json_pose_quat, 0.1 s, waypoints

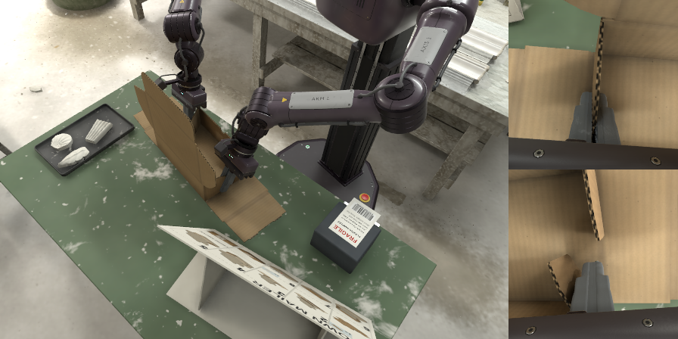R 552 -157 857, 22 12 -97, 4 -99 -12, 0. L 596 80 839, 49 1 -87, 1 -100 0, 2. Base. Camera 904 566 1690, -39 -45 -80, -78 62 3
{"right": {"position": [0.552, -0.157, 0.857], "rotation": [0.062, -0.992, -0.012, -0.112], "gripper": 0.000}, "left": {"position": [0.596, 0.080, 0.839], "rotation": [0.001, -0.967, -0.007, -0.254], "gripper": 0.002}, "base": [0.000, 0.000, 0.000]}

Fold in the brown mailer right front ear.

{"right": {"position": [0.534, -0.123, 0.863], "rotation": [0.063, -0.992, -0.013, -0.112]}, "left": {"position": [0.596, 0.079, 0.828], "rotation": [0.001, -0.966, -0.005, -0.258], "gripper": 0.000}, "base": [0.000, 0.000, 0.001]}
